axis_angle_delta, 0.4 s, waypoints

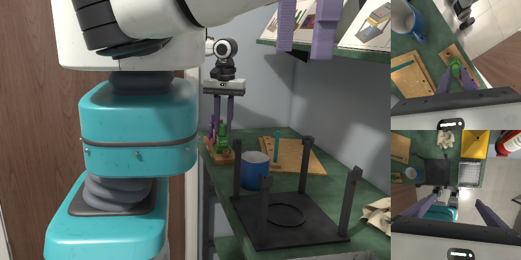R 277 -126 400, 0 0 -100, 0 -100 0, 128. L 254 405 103, 0 1 -100, -94 34 0, 27. Base. Camera 101 -575 427, 6 95 -32, 100 -6 1

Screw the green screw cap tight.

right position: 0.0 0.0 0.0
left position: -0.1 -0.1 -0.2; rotation: -0.03 0.15 -0.99 0.9; gripper: 4.6
base: 0.0 0.0 0.0
